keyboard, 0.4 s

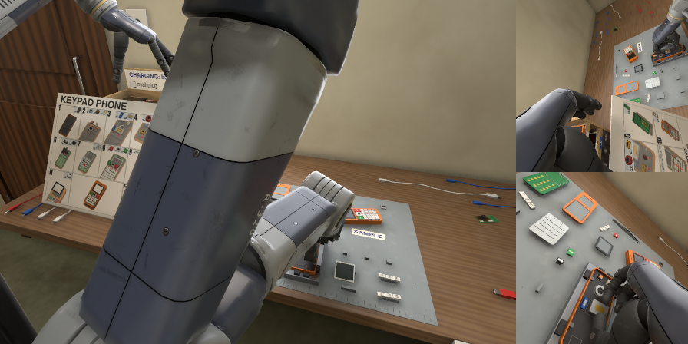R 114 448 455, 0 100 0, 31 0 95, 6, tips 18 32 106, 18 61 108, 7 45 64, -10 41 57, -22 41 52. L -253 142 675, 0 100 0, -99 0 -14, 96, tips 15 12 123, 21 -106 124, 4 -106 125, -13 -107 122, -28 -104 102. Base. Camera 1294, 0 49 87, 100 -1 0

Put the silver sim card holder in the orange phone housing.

R> f6 e1 x6
